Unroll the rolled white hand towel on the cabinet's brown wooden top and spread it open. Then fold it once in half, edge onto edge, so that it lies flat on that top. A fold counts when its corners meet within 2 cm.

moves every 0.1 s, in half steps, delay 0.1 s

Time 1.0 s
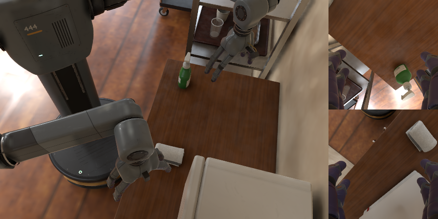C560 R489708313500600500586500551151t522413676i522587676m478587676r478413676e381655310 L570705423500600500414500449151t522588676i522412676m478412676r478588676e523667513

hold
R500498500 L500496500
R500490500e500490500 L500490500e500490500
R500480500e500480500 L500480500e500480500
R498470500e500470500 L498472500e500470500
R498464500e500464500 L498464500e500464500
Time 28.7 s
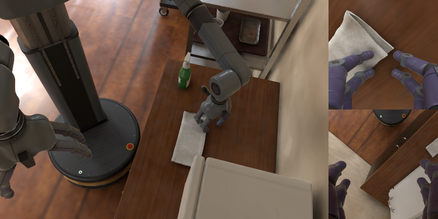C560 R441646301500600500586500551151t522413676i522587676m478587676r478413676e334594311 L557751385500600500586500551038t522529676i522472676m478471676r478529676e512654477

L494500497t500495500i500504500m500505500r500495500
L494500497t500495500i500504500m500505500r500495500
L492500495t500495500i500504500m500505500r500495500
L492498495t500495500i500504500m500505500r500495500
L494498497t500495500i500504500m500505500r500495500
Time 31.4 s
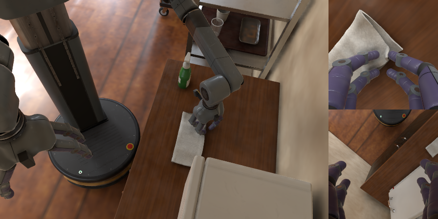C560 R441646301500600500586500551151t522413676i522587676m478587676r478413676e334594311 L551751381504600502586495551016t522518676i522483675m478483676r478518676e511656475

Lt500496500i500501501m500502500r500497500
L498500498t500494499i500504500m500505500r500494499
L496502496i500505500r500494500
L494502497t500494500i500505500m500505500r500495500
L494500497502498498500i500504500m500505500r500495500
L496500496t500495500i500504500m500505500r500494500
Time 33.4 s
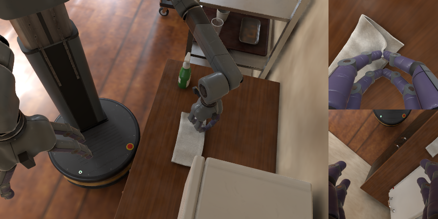C560 R441646301500600500586500551151t522413676i522587676m478587676r478413676e334594311 L547744382503600501591497541000t522507677i522489676m478493676r478506676e512653479

L469444513499534506500
L463458511500536504500
L459468512500536502500
L457470512500536502500e506482524
L457470512502536500500
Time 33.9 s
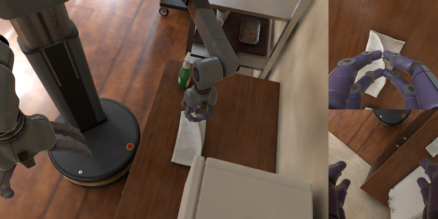C560 R441646301500600500586500551151t522413676i522587676m478587676r478413676e334594311 L537732385500600499600500509000t522507677i522489676m478493676r478506676e516646488

L455470512502538500500
L455474512500538502500
L453482514500536502500
L449494516500536500500
L446506521500538500500
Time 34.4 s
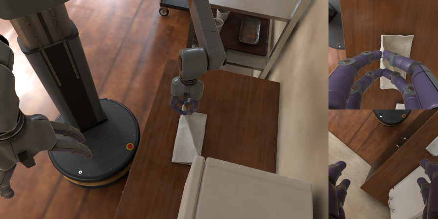C560 R441646301500600500586500551151t522413676i522587676m478587676r478413676e334594310 L524727389501600500597499474000t523507677i522489676m478493676r478506676e519639493

L442514523500538502500
L442518523500536502500
L444524523500536500500i500533482
L448526521500536500500
L455534518500536502500
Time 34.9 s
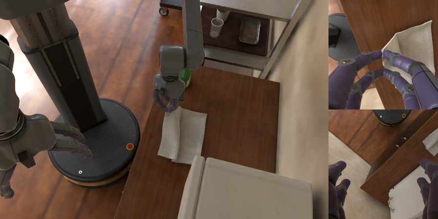C560 R441646301500600500586500551151t522413676i522587676m478587676r478413676e334594310 L509732395501600500581499442000t523507676i522489676m478493676r478506676e520635497

L465546515500536502500
L469552513500536500500
L471554511500534500500
L475550508500532500500
L481544510500528500500
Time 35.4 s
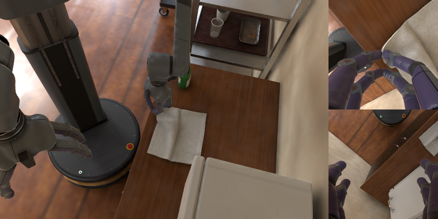C560 R441646301500600500586500551151t522413676i522587676m478587676r478413676e334594310 L501746398500600500558500418000t524507676i522490676m478493676r478506676e518639495

L487528507500518500500
L494512503500508500500
hold
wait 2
Lt498477488i500531483m500530482r500470482
Lt498489493i500518490m500516490r500484489
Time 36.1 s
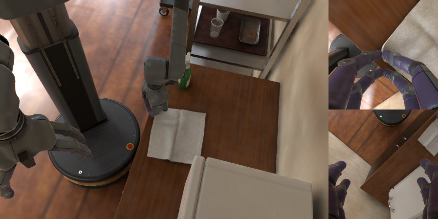C560 R441646301500600500586500551151t522413676i522587676m478587676r478413676e334594311 L499750399500600500551500414000t524507676i522490676m478493676r478506676e517640494

Lt499508498i500497497m500494497r500506497
Lt499518500i500486500m500482500r500518500
Lt499519500i500483501m500482501r500518501
Lm500486502
Lt500504500i500494501
Li500499500
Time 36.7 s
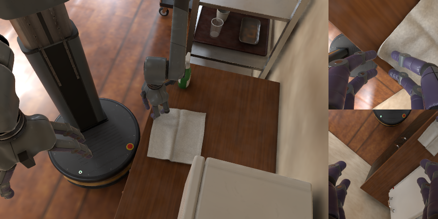C560 R441646301500600500586500551151t522413676i522587676m478587676r478413676e334594311 L499750399500600500551500414032t522526676i522475676m478477676r478523676e517640494

Lt500499500
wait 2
L500478500
L500456498500498500500
L501452486500488498500e502494504
L501462470498474498500
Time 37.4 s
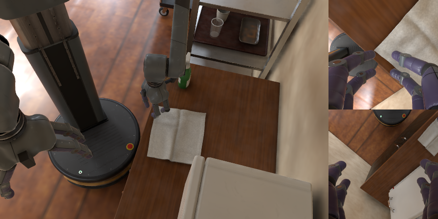C560 R441646301500600500586500551151t522413676i522587676m478587676r478413676e334594311 L499745399500600500551500414033t522526676i522474676m478475676r478525676e519638495

L503478446498454500500
L508490427498436500500
L509496417496428498500
L509496415496426496500
L507496417496426496500
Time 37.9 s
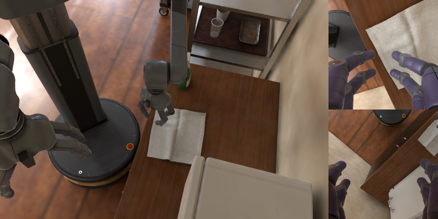C560 R441646301500600500586500551151t522413676i522587676m478587676r478413676e334594310 L501739381502600498588497453033t522526676i522474676m478475676r478525676e509653485

L507496417496428496500
L507498417496428496500e483534425
L507496417496428496500e519508420
L509496421494432499500e533496423
L508498429494438499500e528492429
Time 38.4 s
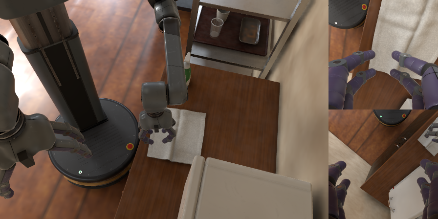C560 R441646301500600500586500551151t522413676i522587676m478587676r478413676e334594311 L503738358507600497598494520033t522526676i522474676m478475676r478525676e507661464

L505498447496452498500e521490444
L503496464498468498500e517490460
L501498484498484500500e508496481
L500498496
hold
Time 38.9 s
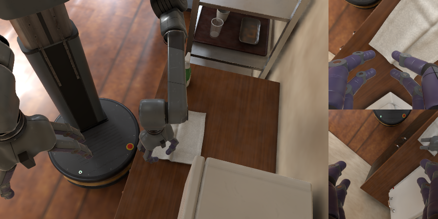C560 R441646301500600500586500551151t522413676i522587676m478587676r478413676e334594310 L504738347509600497586494551033t522526676i522474676m478475676r478525676e510659455

hold
L498520504500496500500
L495540508500492500500
L493548509498492500500
L495542506498492500500e500500500
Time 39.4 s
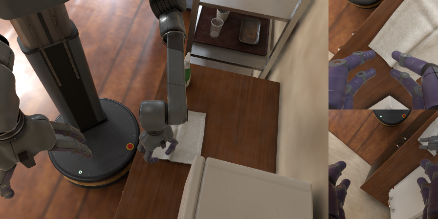C560 R441646301500600500586500551151t522413676i522587676m478587676r478413676e334594311 L503744348508600497584494554033t522526676i522474676m478475676r478525676e508660455

L499538506e511492493
L502532502e507494493
L500518500
hold
hold
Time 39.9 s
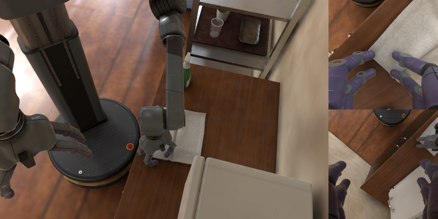C560 R442646301500600500586500551151t522413676i522587676m478587676r478413676e334594311 L503752349508600497582495557032t522526676i522474675m478475676r478525676e509660454

hold
L500502500i500500501
hold
L500502500
L502504500
L500504500
L496504502i500499501
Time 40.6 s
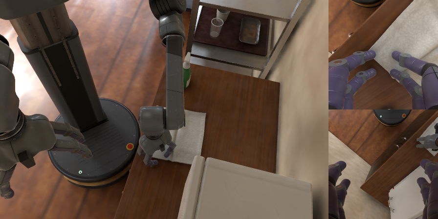C560 R441646301500600500586500551151t522413676i522587676m478587676r478413676e334594311 L503752349508600497582495557031t522526676i522475676m478475676r478525676e509660454

L492506503
L490506503i500498501
L490504503
L492504503i500495501
hold
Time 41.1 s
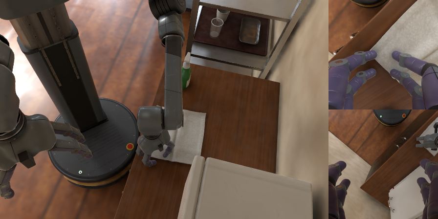C560 R441646301500600500586500551151t522413676i522587676m478587676r478413676e334594310 L501752349508600497582495557029t522526676i522478675m478475676r478525676e509660454

Li500494502
Li500494502
Lt500497500i500500502m500504500r500496500
Lt500496500i500502501m500505500r500495500
L500506502t500496500i500503501
Lt500496500i500504500m500505500r500495500
Lt500496500m500505500r500495500
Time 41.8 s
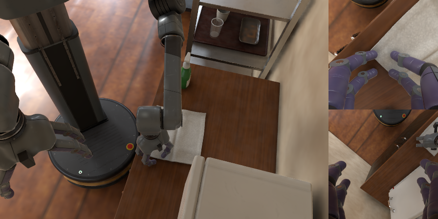C560 R441646301500600500586500551151t522413676i522587676m478587676r478413676e334594311 L500752349508600497582496557023t522522676i522480675m478479676r478521676e509660454

L502506502t500496500i500503501m500505500r500495500
L502506502t500496500i500503501m500505500r500495500
L502508502t500496500i500503501m500505500r500495500
Lt500495500i500503501m500505500r500495500
L502506502t500495500i500503501m500505500r500495500
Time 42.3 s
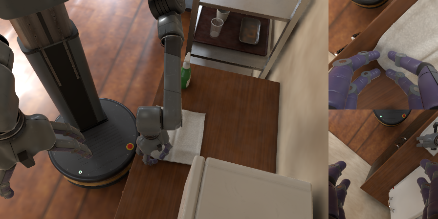C560 R441646301500600500586500551151t522413676i522587676m478587676r478413676e334594311 L500752349508600497582496557012t522516676i522485675m478487676r478514676e509660454

Lt500495500i500503501m500505500r500495500
Lt500495500i500503501m500505500r500495500
Lt500495500i500503501m500505500r500495500
Lt500495500i500503501m500506500r500494500
Lt500495500i500504501m500507500r500494500
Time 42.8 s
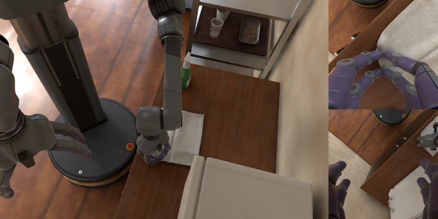C560 R441646301500600500586500551151t522413676i522587676m478587676r478413676e334594310 L500752349508600497582495557000t522509676i522490675m478492677r478508677e509660454

Lt500494500i500504501m500506499r500493499
L502508504t500494499i500499500m500506498
Lt500491496i500512495m500517492r500483492
L502508504t500483491i500524488m500528485r500472485
Lt500478487i500533482m500537477r500463477
hold
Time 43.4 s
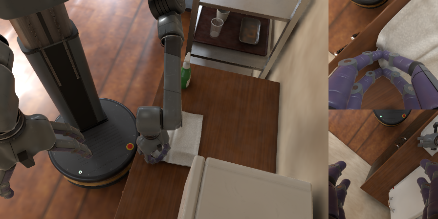C560 R441646301500600500586500551151t522413676i522587676m478587676r478413676e334594311 L500752349508600497582495557000t522504676i522492676m478494677r478506677e509660454

Lm500536478r500464478
hold
L502506502
hold
L502504502m500535479r500465479
L502494504t500491493i500519490m500521487r500479487
L504482504t500511498i500494498m500494496r500506496
L504474504t500526500i500476500m500476498r500524498
L504470504t500523501i500474502m500473500r500527500
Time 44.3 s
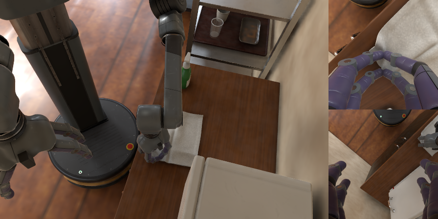C560 R441646301500600500586500551151t522413676i522587676m478587676r478413676e334594311 L501749350508600497582495557000t522510674i522491673m478492675r478508675e509660455

L504472504t500519501i500478502
L504474502
L502484500t500504500i500496500m500496500r500504500
hold
hold
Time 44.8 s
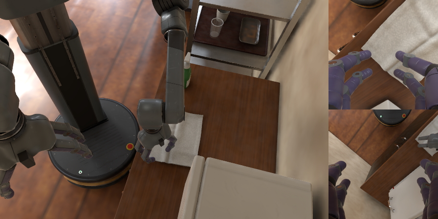C560 R441646301500600500586500551151t522413676i522587676m478587676r478413676e334594310 L502743350508600497582495557049t522534676i522465676m478466676r478534676e512658456

hold
L492516497498500504500
L485534491495500508500
L489540493
L496534496
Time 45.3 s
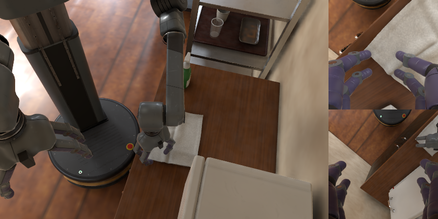C560 R441646301500600500586500551151t522413676i522587676m478587676r478413676e334594311 L500748349505600495582499557049t522534676i522465676m478466676r478534676e510659456

L500520500
hold
hold
hold
hold
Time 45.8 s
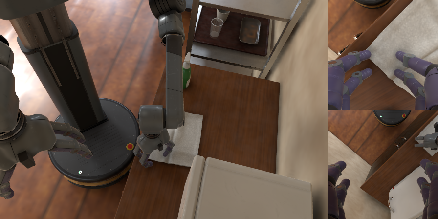C560 R441646301500600500586500551151t522413676i522587676m478587676r478413676e334594311 L500752349505600495582499557049t522534676i522465676m478466676r478534676e509660455

L500502500
L500504500
hold
L500504500
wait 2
Lt500497501i500503501m500504500r500496500
L502504502t500496500i500504500m500505500r500495500
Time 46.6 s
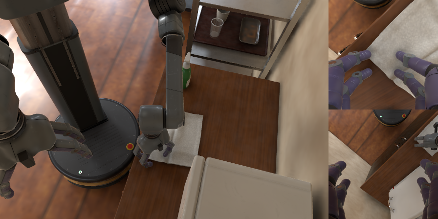C560 R441646301500600500586500551151t522413676i522587676m478587676r478413676e334594311 L500752349504600495582500557049t522534676i522466675m478466676r478534676e509660455

L506504505t500495500m500505500r500495500
L509504507t500494500i500505500m500505500r500495500
L508504505m500505500r500495500
L506504505t500495500i500504500m500505500r500495500
L507506507t500495500i500504500m500505500r500495500
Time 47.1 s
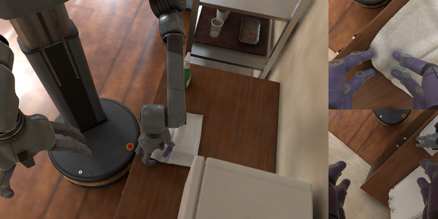C560 R441646301500600500586500551151t522413676i522587676m478587676r478413676e334594311 L501752350504600494582500557036t522526676i522471676m478474676r478526676e509659456

L507506507t500495500i500504500m500505500r500495500
L509504507t500495500i500504500m500505500r500495500
L509506507t500495500i500504500m500505500r500495500
L506506505t500496500i500504500m500505500r500495500
L506506505t500496500m500505500r500495500
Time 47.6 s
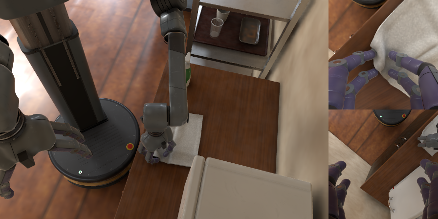C560 R441646301500600500586500551151t522413676i522587676m478587676r478413676e334594311 L503752351504600494582500557023t522518675i522476675m478481676r478519676e510659457

L507506507t500496501i500503501m500505500r500495500
L509506507t500496501i500503501m500505500r500495500
L509506507t500496501i500504501m500505500r500495500
Lt500495500i500504500m500505500r500495500
Lt500495500i500505500m500505500r500495500
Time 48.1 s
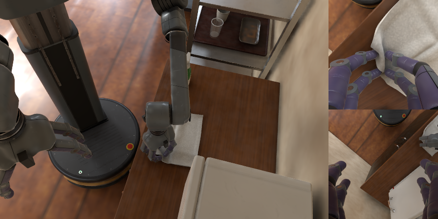C560 R441646301500600500586500551151t522413676i522587676m478587676r478413676e334594311 L505752352504600494582500557011t522510676i522480676m478488676r478512676e511658458

L502508504t500495500i500505500m500505500r500495500
Lt500495500m500506499r500494499
Lt500495500i500504500m500507499r500493499
Lt499500500i500505500m500508499r500492499
L500508502t500495498i500506498m500509496r500491496
Lt500486493i500519492m500522489r500479489
Lt500478489i500529486m500532481r500468481
Lt500477487i500532483m500535479r500465479
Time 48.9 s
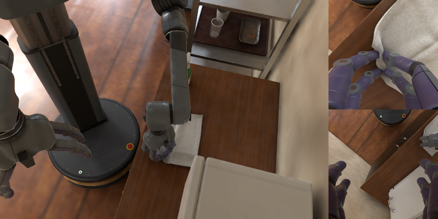C560 R441646301500600500586500551151t522413676i522587676m478587676r478413676e334594311 L505752352504600495582500557001t522505676i522484675m478491677r478508677e511658458

Li500532484m500534480r500466480
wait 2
Lr500471483
hold
L502504502
L506488497502508502500
L509466493506520503500
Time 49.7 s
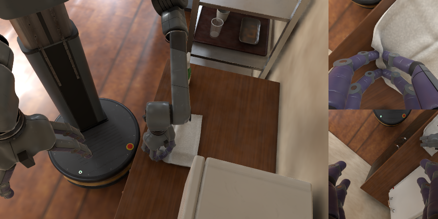C560 R441646301500600500586500551151t522413676i522587676m478587676r478413676e334594311 L505752352504600494582500557001t522504676i522484675m478493676r478505675e511658458

L515448487506528503500
L519440484508532505500
L519452488506534503500
L517468490502536502500
L515480493502536500500
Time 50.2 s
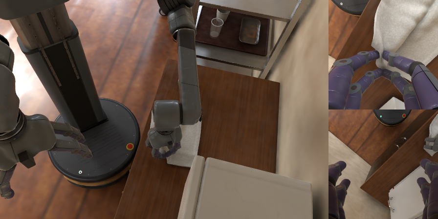C560 R441646301500600500586500551151t522413676i522587676m478587676r478413676e334594310 L509739349500600500595500530001t523504676i522484675m478493676r478505675e518653454

L517482492502536500500
L518486494500536500500
L520488494500536500500
L522490494500536502500
L522492494500536502500
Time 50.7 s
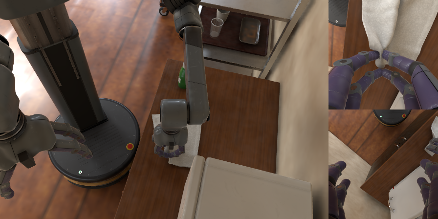C560 R441646301500600500586500551151t522413676i522587676m478587676r478413676e334594311 L514735347500600500600500496001t523504676i522484675m478493676r478505675e522649451

L520498494500536500500
L520502496500536500500
L520506496500536500500
L520510496500536500500
L520512496498534500500
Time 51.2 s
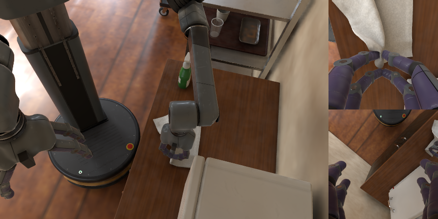C560 R441646301500600500586500551151t522413676i522587676m478587676r478413676e334594311 L520736346500600501593501462001t523504676i522484675m478493676r478505675e524647449

L520512496498534500500
L518516498500536500500
L518516498500536498500
L520526498500536498500
L522538498500536500500
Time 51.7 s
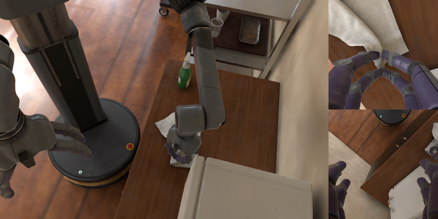C560 R441646301500600500586500551151t522413676i522587676m478587676r478413676e334594311 L524739345500600500577500436000t524504676i522485675m478493676r478505675e525645448

L520542498498532500500
L518536498498526500500
L510522499500516500500
hold
L500500500
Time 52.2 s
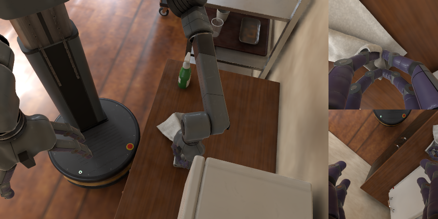C560 R441646301500600500586500551151t522413676i522587676m478587676r478413676e334594311 L529748345500600501557501418000t524504676i522485675m478493676r478505675e524646444

hold
hold
L502500498t498486492i500524489m500524486r500479488
L504500496t498502497i500509496m500505495r500498496
L503500494t498514500i500497500m500490499r500513500
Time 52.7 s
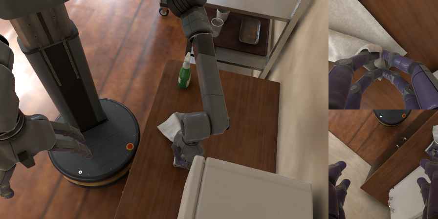C560 R441646301500600500586500551151t522413676i522587676m478587676r478413676e334594311 L530748344500600500557500418001t524505676i522485675m478492676r478505675e524646444

L503500494t499516501i500494501m500487500r500515501
L505500494t500514501i500491502
L505498494t500506500i500495501
Lt500501500
Lt500498500
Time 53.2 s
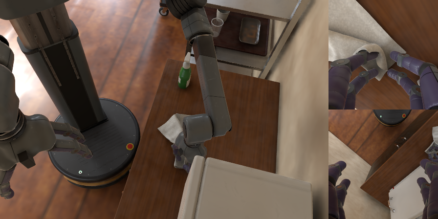C560 R441646301500600500586500551151t522413676i522587676m478587676r478413676e334594311 L531748343500600500557500418024t522523676i522479676m478480676r478520676e524646442

hold
hold
L500480498t500504500i500496500m500496500r500504500
L500458498t500512500i500488500m500488500r500513500
L498446504t500513500i500487500m500487500r500513500
L494448519r500510500e515488531
